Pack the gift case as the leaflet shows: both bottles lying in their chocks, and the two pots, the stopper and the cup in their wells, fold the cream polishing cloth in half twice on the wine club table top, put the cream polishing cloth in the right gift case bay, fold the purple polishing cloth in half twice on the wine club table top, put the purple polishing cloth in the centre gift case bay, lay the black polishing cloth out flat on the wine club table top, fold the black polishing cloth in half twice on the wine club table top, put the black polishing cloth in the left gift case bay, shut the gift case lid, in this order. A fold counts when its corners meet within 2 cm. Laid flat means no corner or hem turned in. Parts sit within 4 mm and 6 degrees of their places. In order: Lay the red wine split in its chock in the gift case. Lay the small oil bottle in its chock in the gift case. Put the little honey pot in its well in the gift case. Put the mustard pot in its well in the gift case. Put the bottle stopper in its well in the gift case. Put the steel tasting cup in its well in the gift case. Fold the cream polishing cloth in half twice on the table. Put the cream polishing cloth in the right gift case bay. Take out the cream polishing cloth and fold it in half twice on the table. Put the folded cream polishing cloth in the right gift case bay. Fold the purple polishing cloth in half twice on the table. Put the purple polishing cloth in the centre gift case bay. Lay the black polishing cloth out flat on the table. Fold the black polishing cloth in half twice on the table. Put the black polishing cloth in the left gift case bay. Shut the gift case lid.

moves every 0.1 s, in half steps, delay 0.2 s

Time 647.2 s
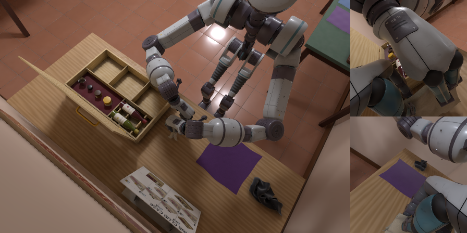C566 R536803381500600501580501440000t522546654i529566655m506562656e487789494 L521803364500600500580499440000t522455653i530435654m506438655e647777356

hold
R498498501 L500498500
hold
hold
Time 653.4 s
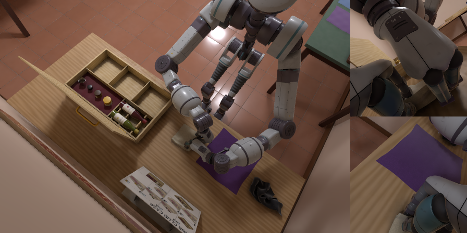C566 R563836365466591525573542445000t522546654i530566655m506563655e508793460 L548836347466590525572543446000t522455653i530435654m506437655e680802369

R508496497t500499499i500502499m500506499 L505496494t500501500i500493500m500492500
R506496495t500500499m500504500 L505496496m500496501
R506496495t500496499i500505499m500507500 L505496496t500505500i500494500m500494500
R506496495t500493500i500508500m500507501 L506498495t500508500i500493500m500493500
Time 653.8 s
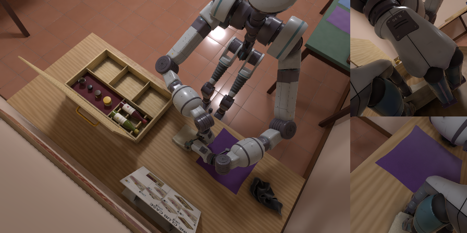C566 R564835364466591525572542445000t521547654i530568655m506567654e509792459 L549835346466590525572543446002t521454653i530431654m506431654e681802369

Rt500490500i500510500m500509500 Lt500510500i500491500m500490500
Rt500489501i500510501m500510500 Lt500510500i500490500m500490500
Rt500491501i500508501m500508500
Rt500494500
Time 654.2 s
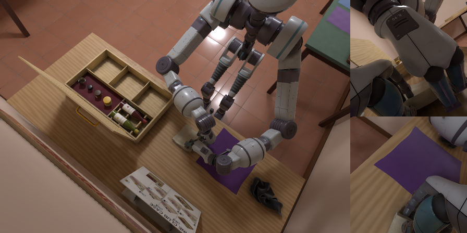C566 R566834363466591525573542445015t521541653i530576654m506576654e510792458 L551835345466590525572543446019t521461653i530423654m506422654e682801369

Rt500497500
Rm500501500
hold
hold
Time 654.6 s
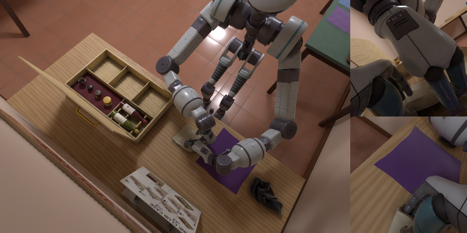C566 R565834363466591525573542445032t521532653i530584655m506584654e510792458 L550835345466590525572543446032t521468653i530416654m506416654e682801369

R503488498499500498500t500499500i500501500m500501500 L500494500t500501500
R504472495495500496500 L502490499499500498500t500502500i500499500m500499500
R505458494492500493500t500497500i500504500m500504500 L504484499498500497500
R505454496493500490500t500499500i500501500m500501500 L504482499496500495500t500502500i500498500m500498500
R496458508492504489500t500496500i500504500m500504500 L504478499
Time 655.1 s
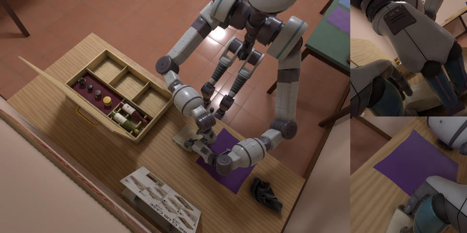C566 R566831362468592523573540445033t521531653i530584655m506585654e510792458 L551833345466591525573542445033t521469653i530415654m506415654e682801368

R484464522489506488500t500499500i500501500m500501500 L505478496499500496500t500502500m500498500
R473474534489510488500t500496500i500504500m500503500 L505478496498500494500
R467478539491510487500t500499500i500501500m500501500 L505480496496500495500t500502500i500498500m500498500
R465482543491510487500t500497500i500503500m500503500 L508482497496500495500
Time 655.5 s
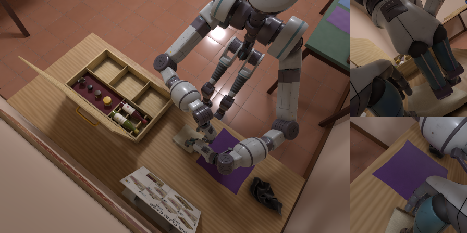C566 R565823365476595517574530440039t521528653i530588655m506588655e506792462 L552829344469592524574539445037t521470653i530414654m506413654e683798367

R465482543491510487500t500499500i500501500m500501500 L509484496496500495500t500502500i500498500m500498500
R466480545491510487500t500497500i500503500m500503500 L509482496496500495500t500502500i500498500m500498500
R466482545491510487500t501499500i500501500m500501500 L509484496495500494500t500503500m500498500
R464484546490512490500t501497500i500503500m500502500e470506577 L510486493495500494500t501503500i500497500m500497500
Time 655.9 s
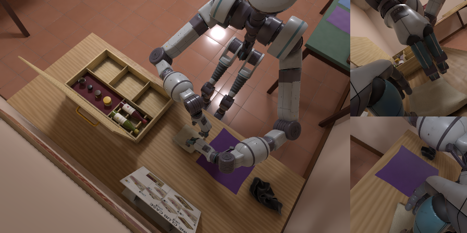C566 R558819373486598512572518433044t521526653i530590655m506591655e499795476 L554825344473594521575534444041t521472653i530412654m506411654e684796365

R463486544490516490500e471504578 L511488492494500492500m500498500
R460490544492520489500t500498500 L516492491494502492500t500504500i500496500m500496500
R460496544492522489500m500501500 L517492493494502492500t500502500i500498500m500498500
R459496542490524490500 L516492491494500492500t500505500i500496500m500496500e509478488
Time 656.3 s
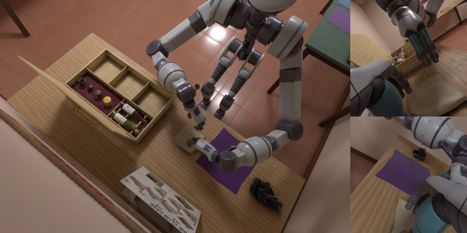C566 R551815382494600505566508425049t522524653i530593655m506593655e493797491 L556823342477596517577528443046t522475653i530409654m505408654e685792363

R461498541490526490500 L514492492494500492500t500502500i500499500m500499500
R458496541492526489500 L516494491494500492500t500505500i500496500m500496500
R458496541492526489500 L514494492494500492500t500502500i500498500m500499500
R455494540490526490500 L514492492493500490500t500505500i500495500m500495500
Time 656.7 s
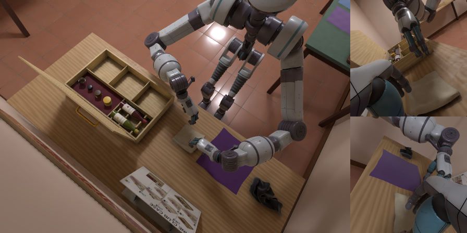C566 R544814391502600498552497414050t521523653i530594655m506593655e490799509 L560821340483598513578522441054t521479653i530405654m505405654e687789361

R456496542491526492500 L514492492493500490500t500501500i500499500m500499500
R456496542491526492500 L516492491494500492500t500504500i500496500m500496500
R459496542491526492500 L517492493496500491500t500501500i500499500m500499500
R468498534492520493500 L514494495497500492500t500504500i500496500m500496500
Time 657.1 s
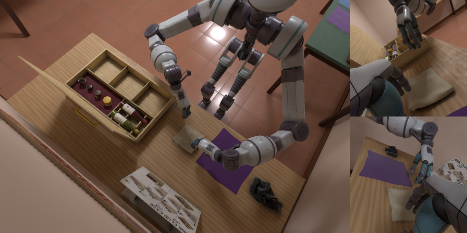C566 R535813399508599491534489407050t521523653i530594655m506593655e488799527 L563820338489599508579514440061t521482653i530402654m505401654e688786359

R478500524495512494500 L508496497496500495500t500504500i500497500m500496500
R488502511498506497500 Li500497500
hold
L500500497
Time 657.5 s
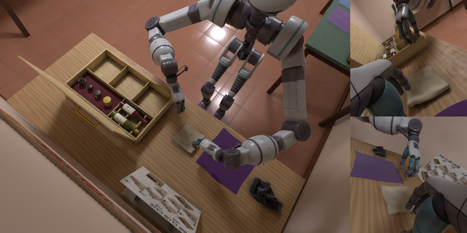C566 R529812405512598485522482404050t521523653i530594655m506593655e488797542 L565819337493600506580509440068t521486653i530398654m505397654e689783358

hold
hold
hold
hold
B497499500
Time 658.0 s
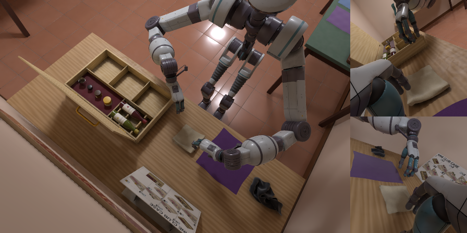C566 R529812405512598485521482404050t521523653i530594655m506593655e488797543 L566819337493600506580509440070t521487653i530397654m505396654e689783358

B487494500
B474488500
B460481500
L502490513 B450477500
B444474500
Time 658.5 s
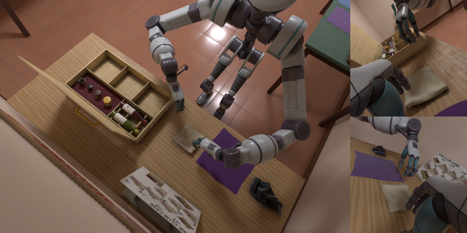C566 R529813408512598486521483404050t521523653i530594655m506593655e489797548 L566820341493600506580509440070t521487653i530397654m505396654e690783363

B443474500
B446475500
B453478500
B464483499
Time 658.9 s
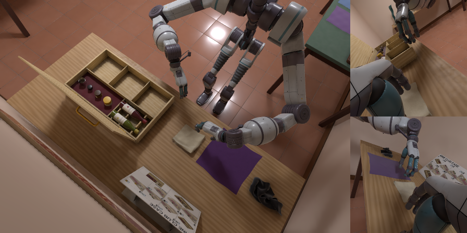C566 R535812434512598485521482404050t521523653i530594655m506593655e494797572 L571819366493600505580509440070t521487653i530397654m505396654e694783387

B477490499
hold
hold
hold
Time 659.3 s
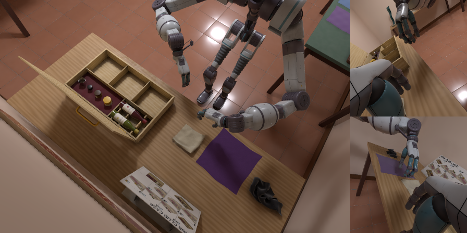C566 R538812452512598484521482404050t521523653i530594655m506593655e498797590 L575818384493600505580509440070t521487653i530397654m505396654e698783404

hold
hold
hold
hold
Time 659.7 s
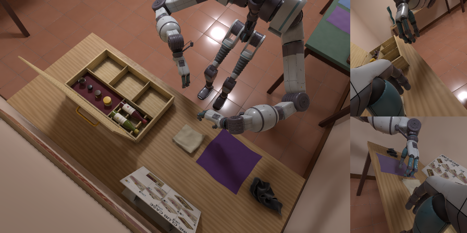C566 R538813450512598485521483404050t521523653i530594655m506593655e498797589 L575820382493600506580509440070t521487653i530397654m505396654e698783404

hold
hold
hold
R500500503i500499500 L498500501t500499500m501501500
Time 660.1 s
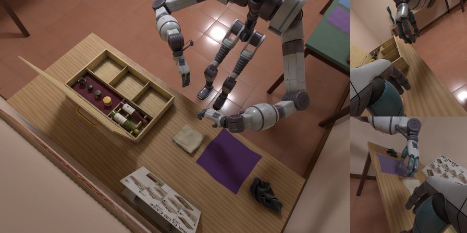C566 R538812451512598485521482404050t521523653i530594655m506593655e498797589 L575819383493600506580509440070t521487653i530397654m505396654e698783404

R503504508493504500500t500499500i500500499 L491500494
R507512512487510502500i500501500m500501500 L481504487499500498500i500501500m500501500
R509520518481516501500t500498500i500502500m500502500 L469506481498500497500
R508522521477520502500 L462506476496500495500t500499500m500501500
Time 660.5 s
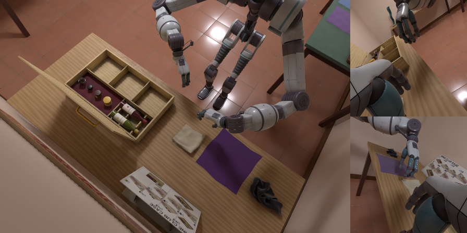C566 R538813451512598483520481404050t521523653i530593655m506593655e498797591 L574819383493600506580509440070t521487653i530397654m506397654e697783404

R511524525475522503500t500498500i500502500m500502500 L459506475
R511524524474522505500i500501500m500501500 L460508472496500498500t500498500i500501500m500502500
R512524523474520505500t500498500i500502500m500502500 L460510472495500496500t501496500i500502500m500501500
R512526523474520505500i500501500m500501500 L460508472t500498500m500501500
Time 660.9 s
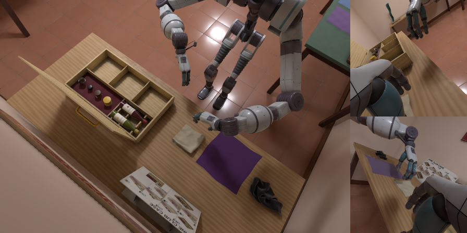C566 R540817455507594468508467406054t521521653i530595655m506595655e506802604 L567820378495600505580506440068t521486653i530398654m506398654e688783403

R511526522474522505500t500497500i500502500m500502500 L458506474496500498500t500497500i500502500m500501500
R511528522474522505500t500499500i500501500m500501500 L459508475495500496500t500500501m500502500
R511530519475522506500t500498500i500502500m500501500 L459508475t500497500i500502500m500501500
R511534519476522505500i500501500 L462512476498500497500t500501500i500501500m500501500
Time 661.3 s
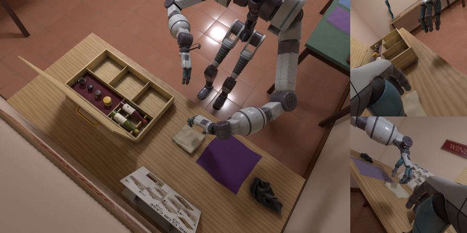C566 R542821459499587451496451413057t521519653i530597655m506597655e523813618 L559822372497600503580504440064t521484653i530400654m506399655e677782402

R513540518476524505500 L467522475498500497500
R513544518478524507500 L471526477
R513546515478526507500 L475534479497500500500e465494503
R509542513478524507500 L477534482
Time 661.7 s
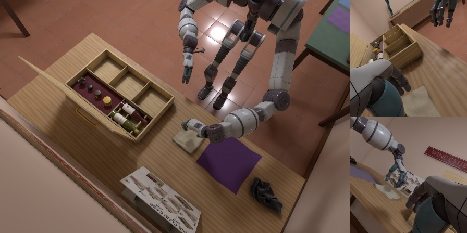C566 R543827462488577437485436425060t521518653i530598655m506598655e552826628 L551825367500600501580501439062t521483653i530401654m506400655e665780402

R510534510482520506500 L482528486
R508524507488514504500 L488520491
R502512503 L494508495
R501504502498502501500
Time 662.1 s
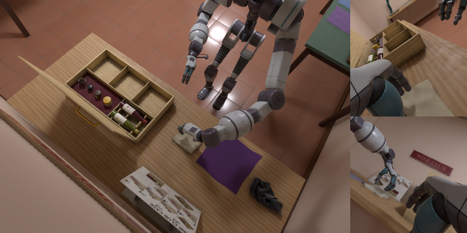C566 R545835465474566430477425438060t521518653i530598655m506598655e589834630 L546832363500600500580500439063t521484653i530401654m506400655e658779403

hold
L500502500
hold
L500512500
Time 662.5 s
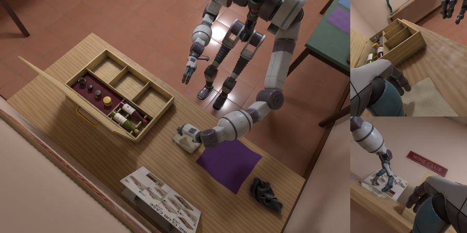C566 R545837465471564429476423441060t521518653i530598655m506598655e597835629 L546833363500600500580500439063t521484653i530401654m506400655e657779403

L498520501
L497526502
L498524501
L500516500
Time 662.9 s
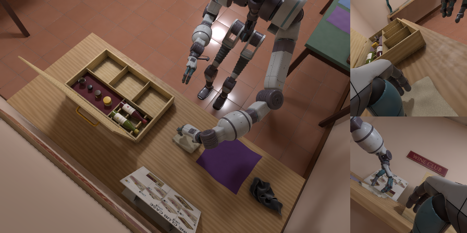C566 R545836465472564429476423440060t521518653i530598655m506598655e597835629 L546835363500600500580500439063t521484653i530401654m506400655e657780404

L502510499
R500500500 L500504500
L500506500
L500504500499500498500
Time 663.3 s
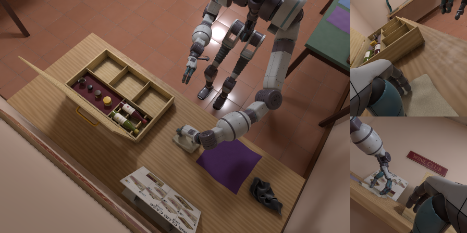C566 R545836465472564429476423440060t521518653i530598655m506598655e597835629 L545838363500600500580500440063t521484653i530401654m506400655e656781405

L500504500
L500504500
L500506500
L500506500i500499500
